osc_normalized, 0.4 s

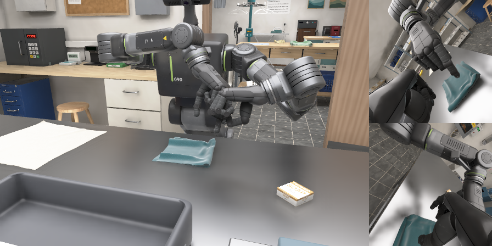R 514 189 97, 18 -14 -97, 22 97 -10, 45, tips 15 5 125, 15 86 125, 6 44 74, -10 40 66, -21 39 60. L 607 225 96, 25 -44 -86, 10 90 -43, 0, tips 21 -44 80, 18 -47 124, 6 -44 75, -10 -40 67, -23 -39 60. Camera 1257 343 340, -90 -28 -33, -29 96 -1

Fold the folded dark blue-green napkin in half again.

[-0.003, -0.185, -0.040, 0.123, 0.075, -0.408, 0.54, 0.000, 0.083, 0.000, 0.000, -0.084, 0.000, 0.000, 0.000, 0.000, 0.000, 0.000, 0.000, 0.000, 0.000, 0.000, -0.046, -0.009, -0.007, -0.002, 0.002, 0.020, 1.00, 0.000, 0.000, 0.000, 0.000, 0.000, 0.000, 0.000, 0.000, 0.000, 0.000, 0.000, 0.000, 0.000, 0.000, 0.000]
